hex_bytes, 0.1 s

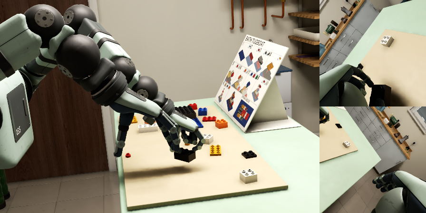R -48 277 736, 0 100 0, 97 0 23, 81, tips 13 -10 103, 18 89 104, 3 89 105, -11 90 102. L 36 429 1077, 0 100 0, -100 0 -8, 16, tips 14 -19 91, 14 -58 92, 6 -37 55, -8 -36 49. Base. Camera 490, -2 27 96, 100 8 0

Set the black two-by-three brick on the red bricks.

8008008008008008000008008008008008008008008008008008008007677F37B68027FE83BFB0800800800800800800800800800800800800800800800
